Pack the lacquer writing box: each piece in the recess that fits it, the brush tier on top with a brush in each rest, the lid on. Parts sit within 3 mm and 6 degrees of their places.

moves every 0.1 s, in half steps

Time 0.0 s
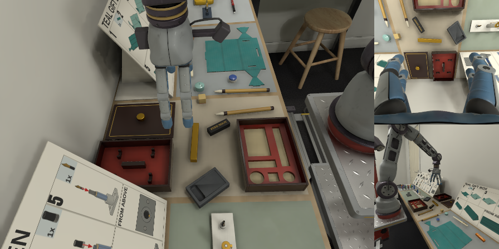C552 R487584334500600500498500400126t518426647i518574647m482574647r482426647e572481340

hold
B500503500
B500510500
B500521500
B500533500
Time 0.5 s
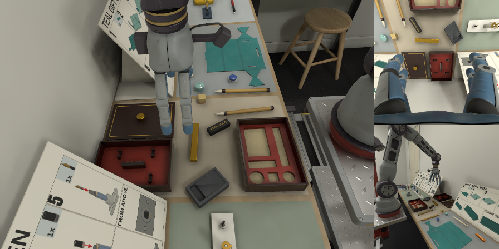C552 R487584329500600500498500400126t518426647i518574647m482574647r482426647e572481336

B500544500
B500552500
B500560501
B500566501
B500571501
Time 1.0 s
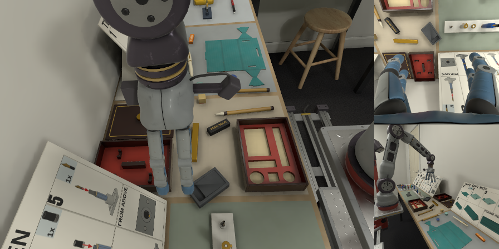C552 R486584300500600500498500400126t518426647i518574647m482574647r482426647e572481310

B500573500
B500573500
B500573500
B500570500
B500566501
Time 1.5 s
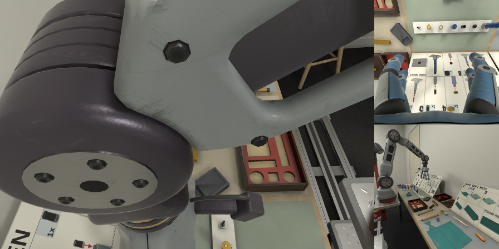C552 R486584267500600500498500400126t518426647i518574647m482574647r482426647e571481273

B501560501
B501552500
B500544500
B499533500
B500523500
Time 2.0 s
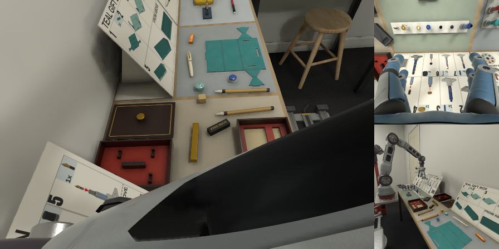C552 R485584241500600500498500400126t518426647i518574647m482574647r482426647e570481248

B500511500
hold
hold
hold
hold
hold
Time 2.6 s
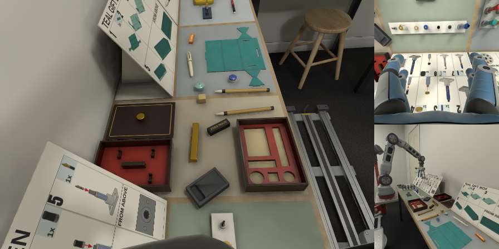C552 R485584239500600500498500400126t518426647i518574647m482574647r482426647e570481246

R503506529500512500500t500502500i500498500m500498500r500502500
R506514562500526500500t500506500i500494500m500494500r500506500
R511520599502542499500t500509500i500491500m500491500r500509500
R513520618502550499500t500510500i500490500m500490500r500510500
R515524634502556499500t500509500i500490500m500490500r500510500
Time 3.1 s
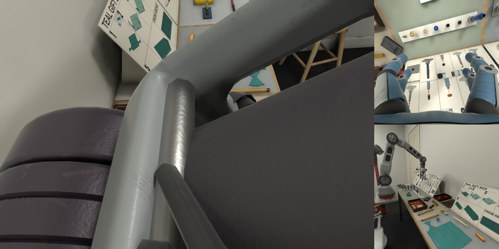C552 R487587253501600500478500402116t518434647i518566647m482566647r482434647e570481250

R515526640503558500500t500507500i500490500m500490500r500510500
R512530639504558499500t500506500i500489500m500489500r500511500
R512530636504558499500t500505500i500489500m500489500r500511500
R512530636504558499500t500506500i500489500m500489500r500511500
R513528638504558499500t500507500i500489500m500489500r500511500
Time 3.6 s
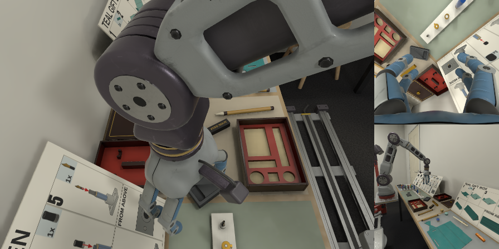C552 R490594286501600501434502425089t518445647i518550647m482550647r482450647e565483260

R513526638504558499500t500508500i500489500m500489500r500511500
R513524638504558499500t500508500i500489500m500489500r500511500
R512526636503558500500t500509500i500489500m500489500r500511500
R511528638503558500500t500509500i500495500m500495500r500505500
R512526636506558501500t500509500i500496500m500496500r500504500
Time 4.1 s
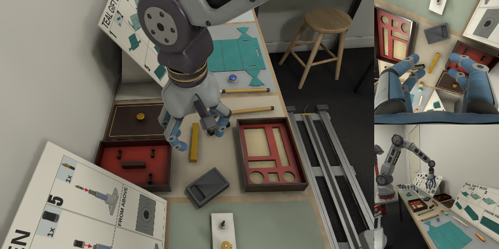C552 R494601324503600501404503471058t518459647i518533647m482533647r482467647e558489276

R514524635506558501500t500505500
R514524635506558501500t500505500
R514526635506558501500t500503499i500496499m500496499r500504499
R509526636506558501500t500509498i500488497m500488497r500512497
R508526637506558501500t500503500i500500499m500500499r500500499
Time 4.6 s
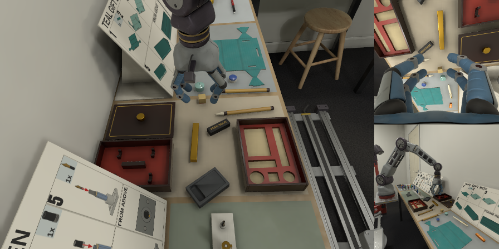C552 R498607358504600503402503521043t518468646i518528646m482528646r482472646e552500295

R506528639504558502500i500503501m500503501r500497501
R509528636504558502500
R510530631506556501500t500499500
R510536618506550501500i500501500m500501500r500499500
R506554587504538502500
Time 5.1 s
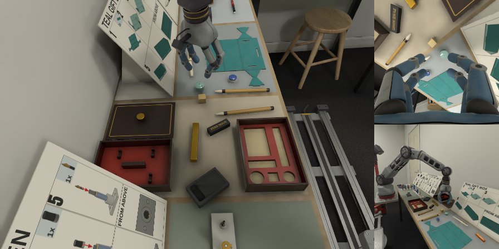C552 R500614391505600504423501564045t518469647i518530647m482530647r482470647e548519316

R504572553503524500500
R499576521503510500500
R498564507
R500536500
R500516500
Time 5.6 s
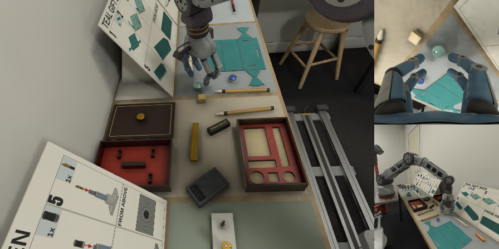C552 R500630398505600504431500572046t518469647i518531647m482531647r482469647e546530324

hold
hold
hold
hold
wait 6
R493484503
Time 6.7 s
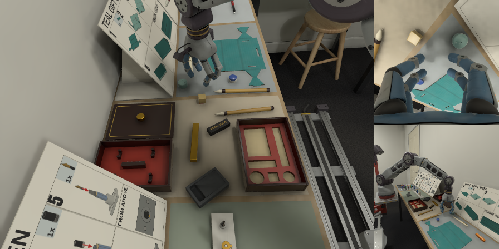C552 R500630398505600505431500572046t518469647i518531647m482531647r482469647e546530324

R482470507
R461470516
R444484522
R439500523
R451510519
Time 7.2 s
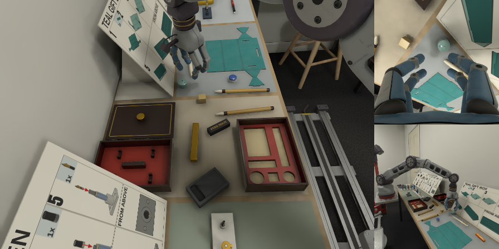C552 R490625402505600505431500572046t518469647i518531647m482531647r482469647e541538325

R473522511
R488530504
R497522503
hold
hold
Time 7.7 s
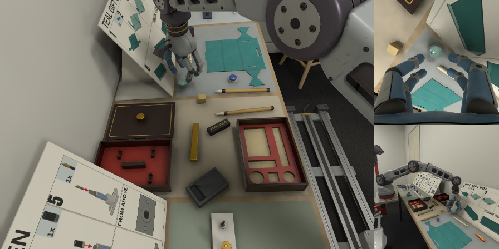C552 R487630404505600505431500572046t518469647i518531647m482531647r482469647e538545327

hold
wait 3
R500520497
R500536497500502500500
R502542499
R500528500
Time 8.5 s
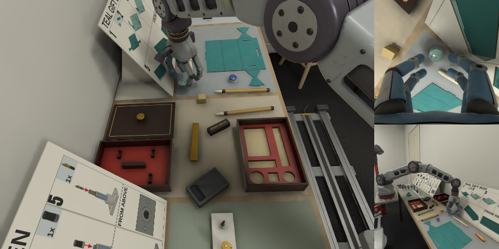C552 R487635404505600505431500573046t518469647i518531647m482531647r482469647e538546328

R500516500
R500506500
hold
Rt500502500i500498500m500498500r500502500
R500500500t500505500i500495500m500495500r500506500
Rt500508500i500491500m500491500r500509500
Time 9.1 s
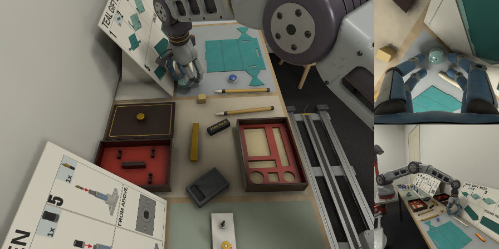C552 R487637404505600505431500573042t518471647i518529647m482529647r482471647e538547328

Rt500510500i500489500m500489500r500511500
Rt500505500i500495500m500495500r500505500
Ri500499500m500495500r500505500
Rt500512496i500482493m500484494r500516494
Rt500523489i500466483m500469484r500531484
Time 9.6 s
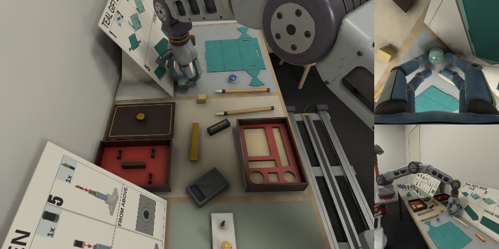C552 R487637404505600505431500573028t518478647i518522647m482516646r482484646e538547328

Rt500528486i500460478m500466480r500534480
Rt500524488i500465482m500482489r500518489
Rt500521491i500468485m500486493r500514493
Rt500520492i500469486m500487494r500513494
Rt500519492i500470487m500488494r500512494
Ri500471487
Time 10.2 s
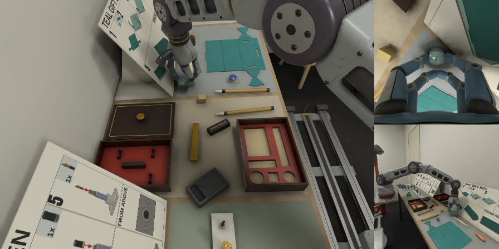C552 R487637404505600505431500573026t518480646i518521646m482506641r482495641e538547328

R500484500t500518493i500472488m500490495r500510495
R500458497t500517493i500473488
R509440482498504501500
R523444456496512501500i500474489m500491495r500509495
R540462425492520499500
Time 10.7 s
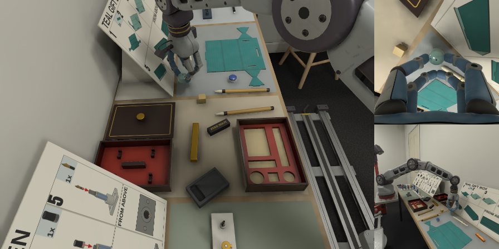C552 R489628400505600504434500575026t518479646i518521646m482506641r482495641e540538325

R552480399489526499500
R560494383486530498500
R563496377486530498500i500473488m500490495r500510495
R562500376485530497500
R563502377486532496500
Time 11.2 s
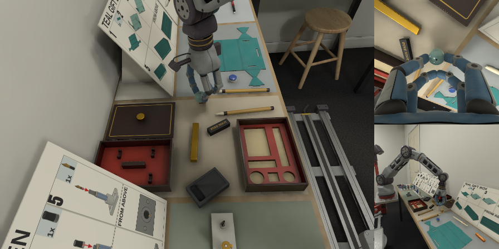C552 R501626375505600494451508587026t518479646i518521646m482506641r482495641e549514312

R566504378486532496500
R568502376485532494500
R568500376485530494500
R568500376485530491500
R568498376485530491500
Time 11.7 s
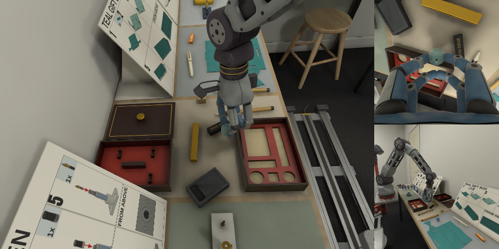C552 R520626340506598480479521596026t518479646i518521646m482506641r482495641e558499299

R565500376485530491500
R556502391488526492500
R544508414489522493500
R527518445493514495500
R514532473496506498500
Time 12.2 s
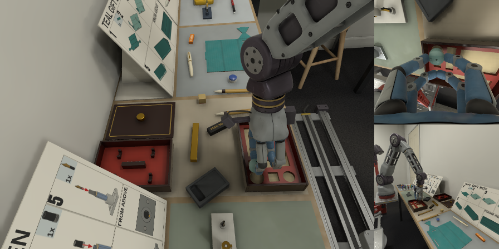C552 R532627317506595470500530595026t518479646i518521646m482506641r482495641e563492290

R505532493
hold
hold
hold
R500500500
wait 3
R500506500
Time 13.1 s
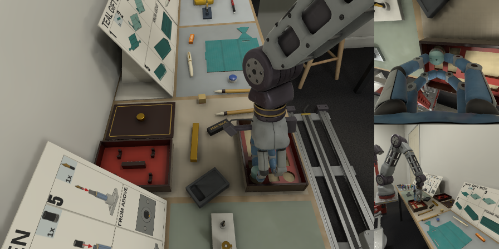C552 R533632315506595469501531595026t518479646i518521646m482506641r482495641e562494292

R498512501
R498512501
R500508503t500514495i500479492m500492496r500508496
R500504503t500505499i500493498m500497499r500503499
R500502503t500499500i500500501m500501500r500499500
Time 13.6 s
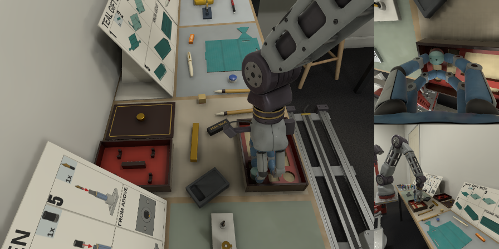C552 R533634315506595469501531595027t518479646i518521646m482506641r482494641e561495294

Ri500501500
Rm500501500r500499500
Rt500500499i500501500
Rt500498500i500503500m500502500r500498500
Rt500493500i500508500m500511502r500489502
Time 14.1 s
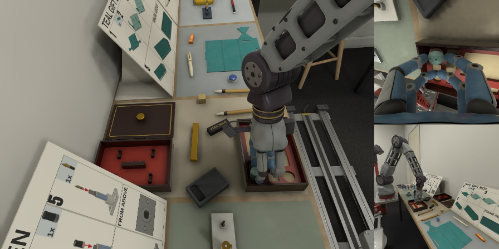C552 R533634315506595469501531595031t518476646i518523646m482508642r482492642e561495294

Rt500492500i500509500m500516504r500484504
Rt500496500i500509500m500515504r500484504
Rt500497501i500502500m500511503r500489503
Ri500498500r500494501
Rt500497501m500504501r500496501
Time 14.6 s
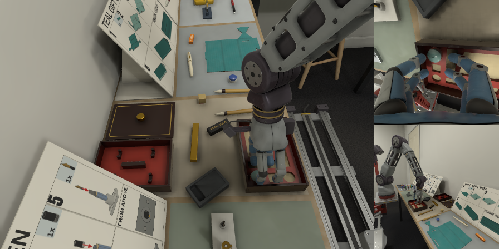C552 R533634315506595469501531595044t518471646i518531646m482525646r482475646e561495294

R500500500
hold
R500500500
R500498500t500497501
hold
R500498500t500497501
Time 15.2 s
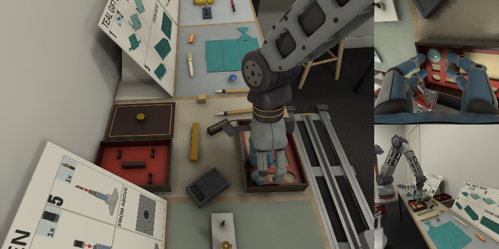C552 R533633316506595469501531595043t518470647i518529646m482528647r482472647e561495294

Rt500497500
hold
R500500500t500497500
R500488503
R501464507
R495450519500508497500t500499500
R485454535503520495500t500503500
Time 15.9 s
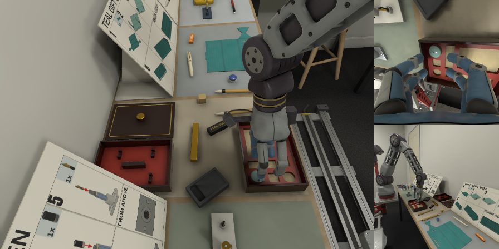C552 R533628317506595469503531595045t518468647i518529646m482528647r482472647e563493291

R469472561510538490500t500504500i500497500m500498500r500502500
R454488586514558486500t500505500
R440498607516574482500t500504499i500495499m500494499r500507499
R432502616517582483500t500511497i500485496m500484495r500516495
R430502618519584485500t500502500i500498500m500498500r500502500
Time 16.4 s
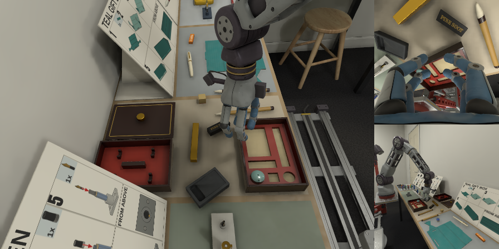C552 R519624342504598478558515580025t518478645i518519644m482518644r482482644e559498298

R432502616518586488500t500499501i500504501m500505501r500495501
R433500618518586488500
R432498619518586491500m500505501
R437500610516578495500t500499500i500502501
R449502593513564497500
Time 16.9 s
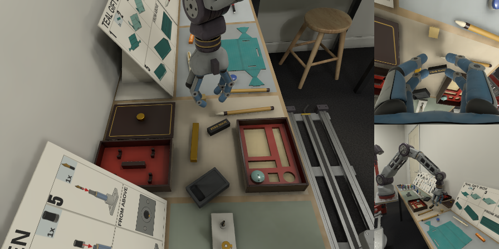C552 R504624368502599489596501529035t518475647i518526646m482526646r482475646e551512311

R466514563510544500500
R481528533507524499500
R493530511503510500500
hold
R500504500
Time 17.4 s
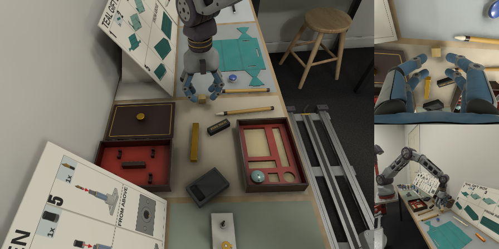C552 R500629377501600493600500507036t518474647i518526647m482526647r482475646e547519316

hold
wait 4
R501520502
R501538502
R501544502
R500530500
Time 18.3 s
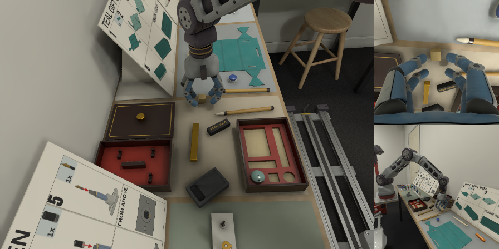C552 R500634377500600493600500507036t518474647i518526647m482526647r482475646e546521317

R500516500
hold
hold
Rt500502500i500498500m500498500r500501500
Rt500505500i500494500m500495500r500505500
Rt500508500i500491500m500492500r500508500
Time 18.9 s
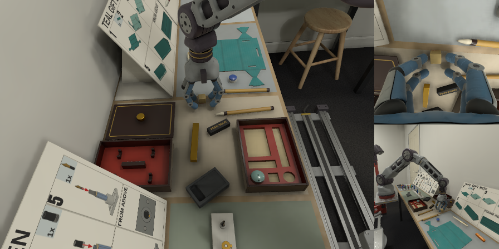C552 R500636377500600493600500507032t518476647i518524647m482524647r482476646e546522318

Rt500510500i500489500m500490500r500510500
Rt500504499i500493498m500494499r500505499
Rt500514494i500479491m500479491r500520492
Rt500525487i500464479m500466480r500534481
Rt500532481i500457471m500462474r500538474
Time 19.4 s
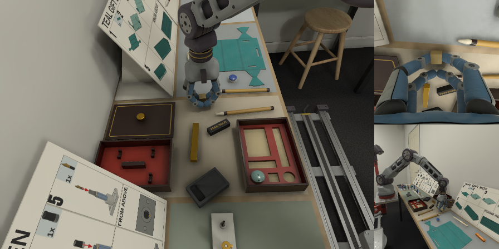C552 R500636377500600493600500507016t518484646i518516646m482505641r482494642e546522318

Rm500470479r500530478
Rt500532482i500457471m500470479r500531479
Ri500456471
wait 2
R500476500500498500500
R500450497500496500500t500530483i500457472m500471480r500530479
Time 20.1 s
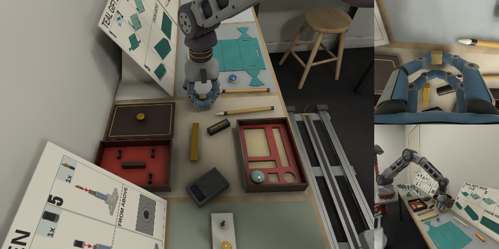C552 R500636377501600493600500508015t518485645i518516646m482504641r482495642e546522318

R511436481499486498500
R527444460495472497500
R547464431490454498500
R560482408487438497500
R567496395486430498500
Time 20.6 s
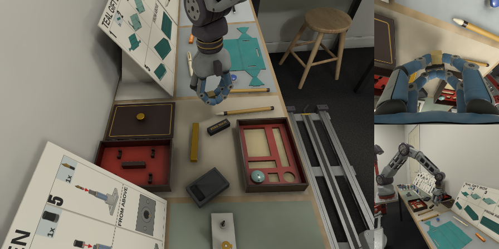C552 R508624365505599489593500536015t518485645i518516646m482504641r482495642e552509309

R568500394483428498500m500471481r500529480
R572502391480428501500
R570504390478428502500
R573502390478430502500
R572504391477430503500
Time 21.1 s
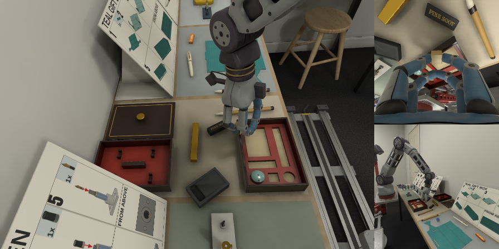C552 R525625338514597479555510583015t518485645i518516646m482504641r482495642e559498297

R573502396477432506500t500529484i500458473
R569502404477436506500
R556504426481450505500
R540512447485464504500
R521526472491482502500
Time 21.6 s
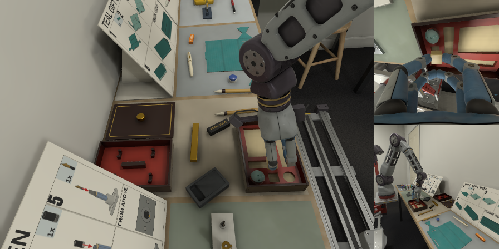C552 R541626316521594472509527596015t518485645i518516646m482504641r482495642e564492289

R507534487496492501500
R500526497
hold
hold
hold
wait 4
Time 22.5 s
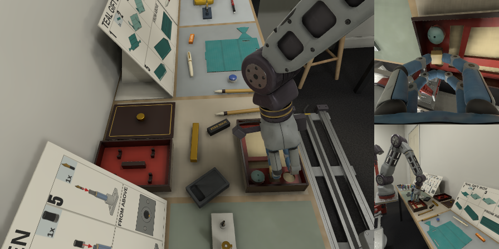C552 R542630314521593471506529596015t518485645i518516646m482504641r482495642e562494292

R500508500
R500514500500498500500
R498514501
R496508501
R496506501500500503500
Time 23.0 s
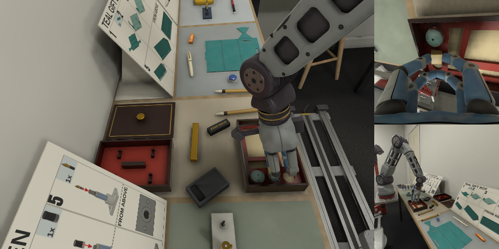C552 R541633315522593471505529596015t518485645i518516646m482504641r482495642e560495293

R500504500499500506500
R501504502501500507500
R501504502501500507500
R500504500501500507500
R502502499499500508500
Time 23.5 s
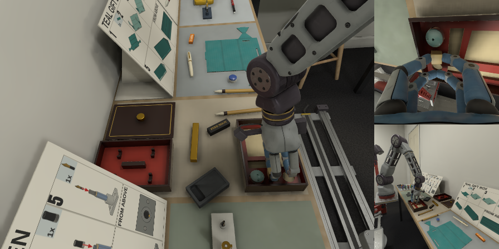C552 R541634315517594471503529596015t518485645i518516646m482504641r482495642e562494293

R503502500499500508500
R504502502501500507500
R503502500501500507500
R503502500501500507500
R503504500501500507500
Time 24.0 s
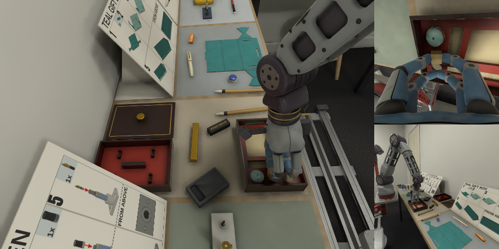C552 R542634315510595471501529596015t518485645i518516646m482504641r482495642e564493293

R503504500501500507500t500523489i500467482m500478486r500522486
Rt500508497i500487496m500492496r500508496
R501500502500500503500t500499500i500500501m500500501r500500501
Ri500501500m500501500r500499500
hold
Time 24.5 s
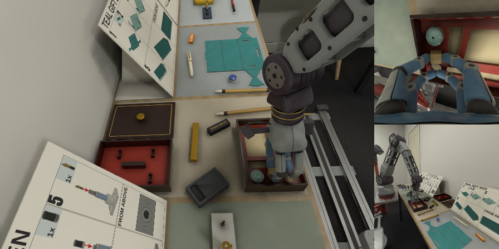C552 R542634315507596471500529596019t518482646i518517646m482506643r482493643e565493293

R500502500t500501499i500501499m500500499r500500499
Rt500499500i500503500m500502500r500498500
Rt500495500i500506501m500509502r500492502
Rt500494500i500508501m500512503r500489503
Ri500509501m500512503r500489503
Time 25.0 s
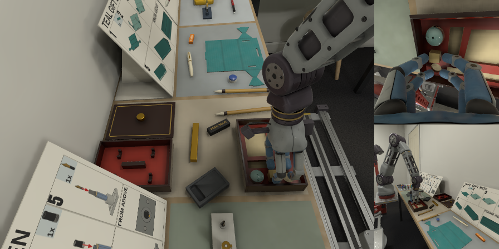C552 R542634315507596471500529596025t518477646i518519645m482513644r482486644e565493293

Rt500498500i500509501m500509502r500492502
Rt500500501i500509502m500505502r500495502
R500500503t500501501i500509502m500503501r500497501
Rm500502501
R501498502t500501500i500509503r500499500
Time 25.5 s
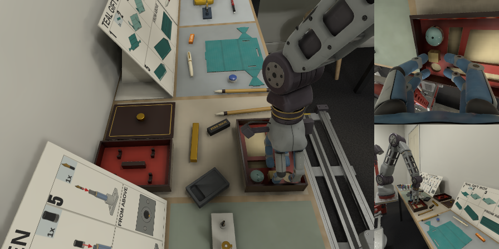C552 R542634315507596471500529596033t518476647i518525646m482523646r482478647e565493293

R500500500r500499500
Ri500498500
Ri500494499
hold
hold
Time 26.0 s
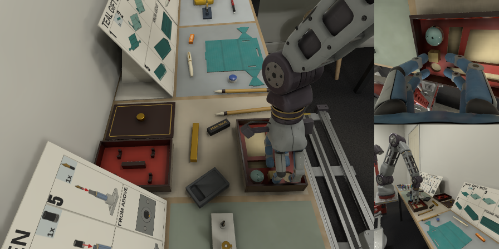C552 R542634315507596471500529596033t518476647i518525647m482523647r482477647e565493293

R498478504
R496458511
R493450523501500502500
R490462539501498504500t500499500i500501500m500502500r500498500
R481474569505496509500t500496500i500504500m500505500r500495500
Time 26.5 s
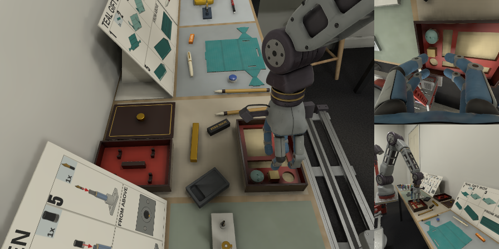C552 R540625321505596472499528596033t518476647i518524647m482524647r482476647e569490290

R474486598507494512500
R470494619508494517500t500497500
R472498625509492518500
R474502624511492517500
R472504622511492517500
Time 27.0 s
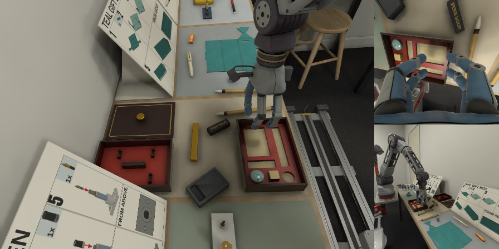C552 R533624350494598479489520597040t518472647i518528647m482528647r482472647e569496302

R472504622511492517500
R475504622512492518500
R474502621512494518500
R474502621512494518500
R470502622513492516500
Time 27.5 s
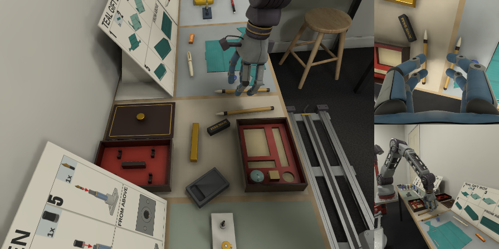C552 R526625381480597487481509598040t518472647i518528647m482528647r482472647e568508316

R472502618513492516500
R476502601511494514500
R483506578509496511500
R489518547505498506500
R493528521503500503500
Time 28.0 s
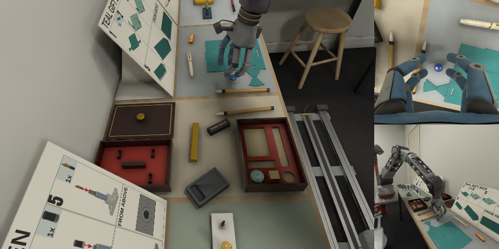C552 R521627401472596492476501597040t518472647i518528647m482528647r482472647e567521328

R498522504
R500508500
hold
hold
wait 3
R500520500
